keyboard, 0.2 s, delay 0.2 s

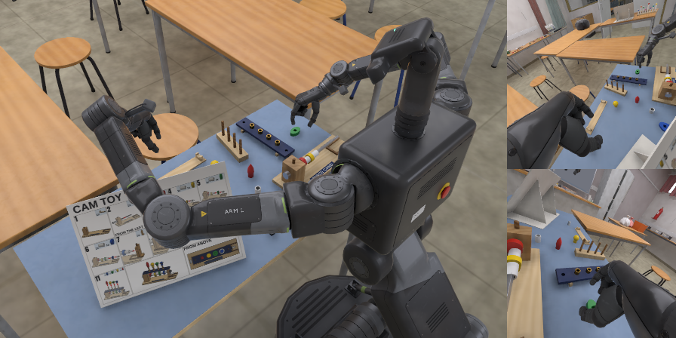R 170 1058 1267, -19 94 -28, -98 -21 -5, 29, tips 15 16 124, 15 77 125, 6 44 74, -10 40 66, -22 39 60. L -266 827 912, 34 94 1, 3 0 -100, 23, tips 15 -21 124, 15 -73 125, 6 -43 74, -10 -40 66, -22 -39 60. Base. Camera 1878, 0 72 70, 100 0 0

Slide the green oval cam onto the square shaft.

R> a3 f5 w7 k5 e7 l2
